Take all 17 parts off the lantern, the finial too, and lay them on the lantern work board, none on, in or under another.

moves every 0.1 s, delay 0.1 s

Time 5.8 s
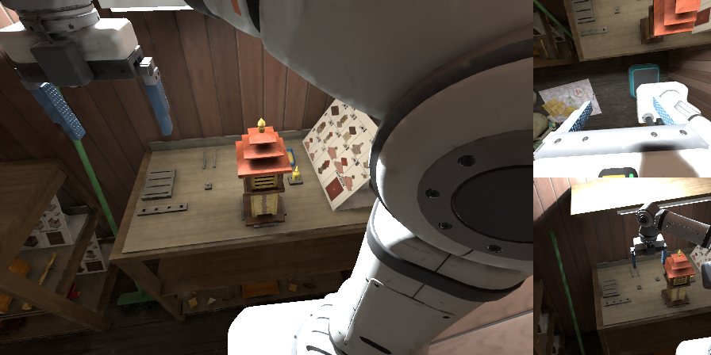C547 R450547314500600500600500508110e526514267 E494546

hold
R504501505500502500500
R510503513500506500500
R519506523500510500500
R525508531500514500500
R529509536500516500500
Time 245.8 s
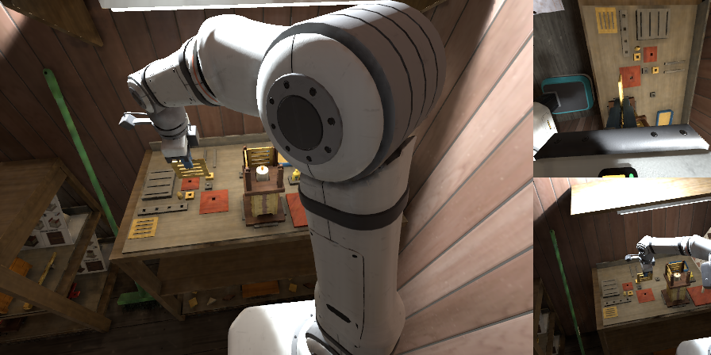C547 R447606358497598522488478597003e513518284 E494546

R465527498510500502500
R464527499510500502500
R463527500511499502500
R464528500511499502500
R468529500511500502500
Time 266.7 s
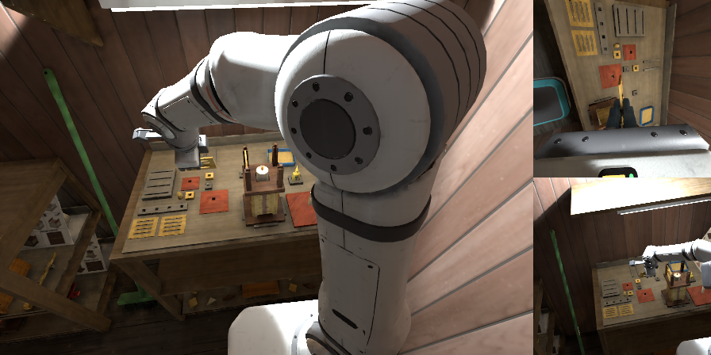C547 R452610365495590544490456589004e516517280 E494546

R479538486504500501500
R481538486505500501500
R484537489506500501500
R490535492509500501500
R495533495512500501500
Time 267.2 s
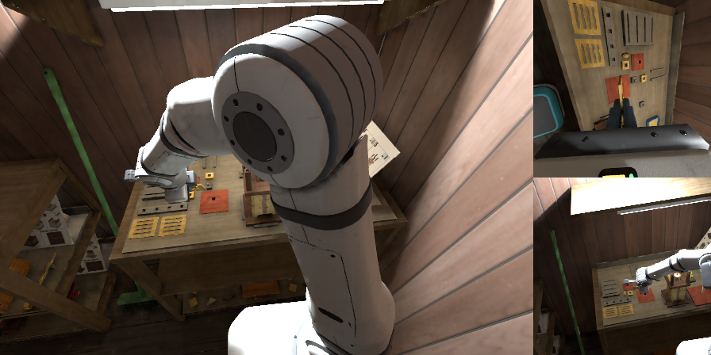C547 R442630359494585552490448585004e505521285 E494546

R498531495514500502500
R500529496514500503500
R500528497514500503500
R500528498515500502500
R500530498515500502500
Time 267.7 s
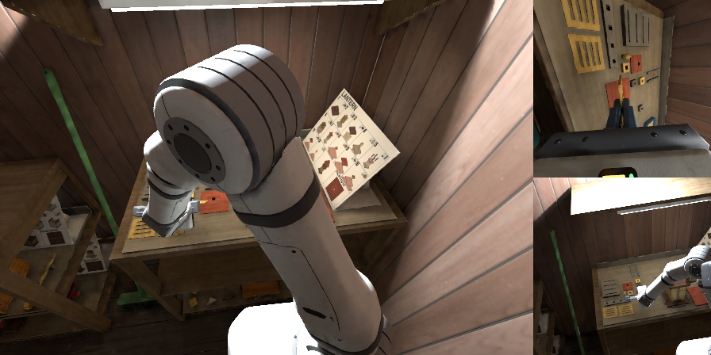C547 R441645357491570571492429570004e492526288 E494546

R500531498513500502500
R500532498508500502500
R500531499
R500527499
R500519500
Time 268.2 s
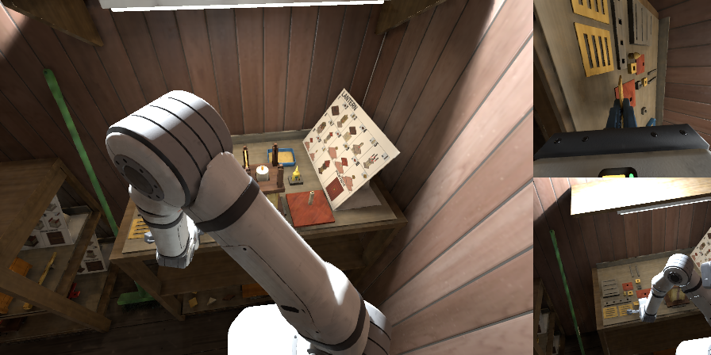C547 R441661356490558581493419558004e475538294 E494546

R501510500
R501503500
hold
hold
R500500500
R500501500
